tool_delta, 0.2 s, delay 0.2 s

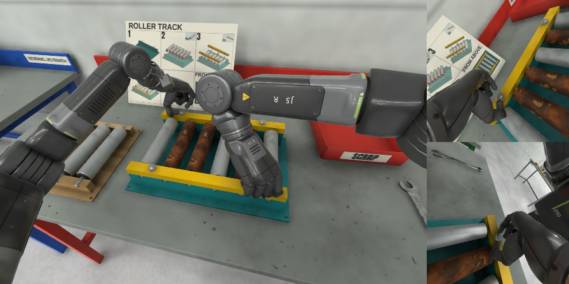R 82 382 238, 0 100 0, 60 0 -80, 11, tips 17 28 106, 17 65 108, 7 44 74, -10 40 66, -21 39 59. L -112 378 512, 0 100 0, -68 0 -74, 15, tips 17 -26 107, 17 -68 107, 6 -43 74, -10 -40 66, -21 -39 59. Base. Camera 455, -2 71 70, 100 3 0

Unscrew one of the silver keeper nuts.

R500500500500500500495t501502499i501495500m500500500r500500500l500500499 L500500500500500500501t501500499i500500500m500500500r500500500l500500500
